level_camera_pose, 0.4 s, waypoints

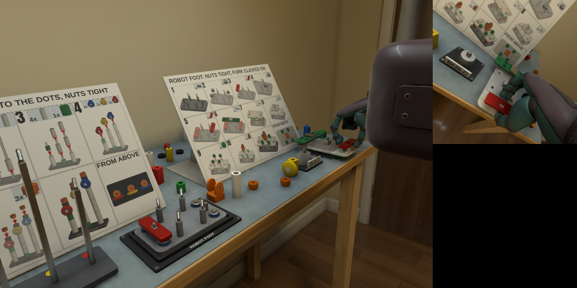R 367 280 806, -2 100 3, -68 -4 73, 35, tips 15 22 124, 23 71 125, 7 72 125, -10 40 66, -21 39 59. Base. Camera 329, -2 31 95, 100 6 0
R592570451498600503432496573035t500500500i500500500m500500500r500500500l500500500 B500500500

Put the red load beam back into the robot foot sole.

R592571451498600503432497573029t500505500i500495500m499494500
